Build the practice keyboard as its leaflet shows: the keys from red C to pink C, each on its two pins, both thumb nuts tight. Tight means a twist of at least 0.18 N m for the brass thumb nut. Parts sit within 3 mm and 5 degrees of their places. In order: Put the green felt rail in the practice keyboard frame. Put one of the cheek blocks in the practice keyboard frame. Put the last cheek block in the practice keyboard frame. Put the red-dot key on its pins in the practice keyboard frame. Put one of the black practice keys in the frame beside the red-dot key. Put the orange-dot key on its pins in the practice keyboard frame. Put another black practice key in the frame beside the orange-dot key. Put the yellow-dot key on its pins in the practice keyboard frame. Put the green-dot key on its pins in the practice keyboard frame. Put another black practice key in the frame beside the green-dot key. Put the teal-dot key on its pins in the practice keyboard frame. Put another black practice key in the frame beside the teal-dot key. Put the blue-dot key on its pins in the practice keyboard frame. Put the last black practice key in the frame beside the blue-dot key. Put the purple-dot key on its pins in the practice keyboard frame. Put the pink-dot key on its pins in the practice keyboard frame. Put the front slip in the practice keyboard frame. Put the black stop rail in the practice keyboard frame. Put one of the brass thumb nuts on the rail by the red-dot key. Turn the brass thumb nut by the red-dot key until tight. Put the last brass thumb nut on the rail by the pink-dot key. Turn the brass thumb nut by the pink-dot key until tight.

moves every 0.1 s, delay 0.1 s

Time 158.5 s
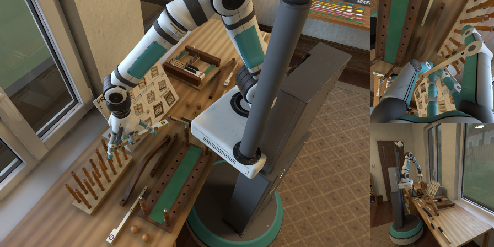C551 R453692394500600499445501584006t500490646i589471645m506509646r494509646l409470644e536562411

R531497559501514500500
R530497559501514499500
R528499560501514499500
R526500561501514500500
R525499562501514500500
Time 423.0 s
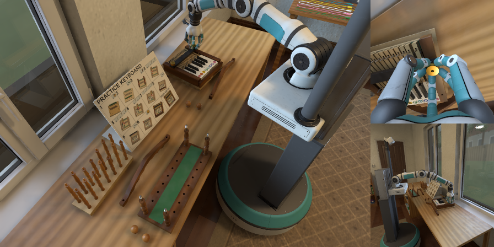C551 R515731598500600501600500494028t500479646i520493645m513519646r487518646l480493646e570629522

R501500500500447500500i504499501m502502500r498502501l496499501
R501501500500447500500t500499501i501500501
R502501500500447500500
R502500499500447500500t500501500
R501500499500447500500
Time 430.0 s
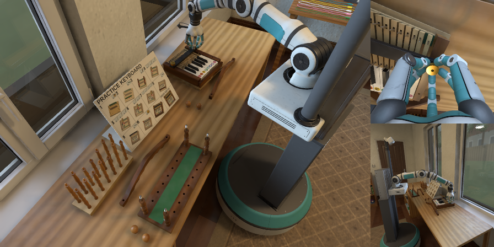C551 R515729598500600500594500535030t500477646i521492646m513519646r486519646l481487645e571627522

R502471499t500495500i506499500m504504500r497504500l493502501
R502463499t500493501i507498501m505505501r496506501l492501501
R502456498t500490501i510497501m506508501r494509501l489500501
R505455495t500490501i510497501m506508501r494509501l489499501
R508461491r496506500
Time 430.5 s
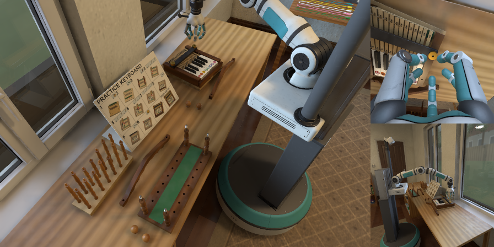C551 R516709597499600500594501535053t500465647i532489647m520528647r480528647l468489647e573613518

R510470488
R509480488l498500500
R508488491
R504495495
R502499498
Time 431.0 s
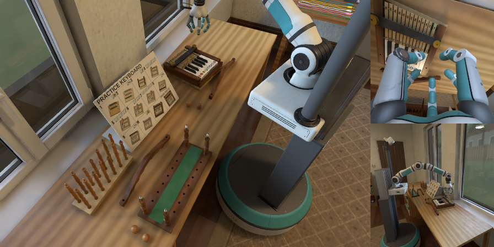C551 R520699592499600500594501535060t500462647i536488647m522531647r478531647l464488647e576602514

hold
hold
hold
hold
hold
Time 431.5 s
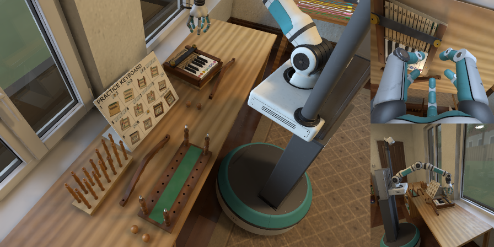C551 R520699592499600500594500535060t500462647i536488647m522531647r478531647l464488647e576602514

hold
hold
hold
hold
hold
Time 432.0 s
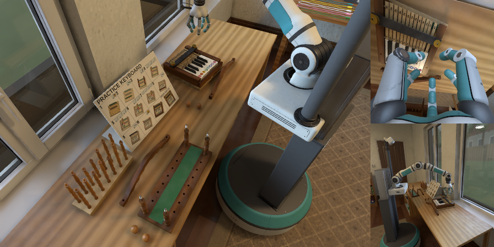C551 R520699592500600500594500535060t500462647i536488647m522531647r478531647l464488647e576602514

done
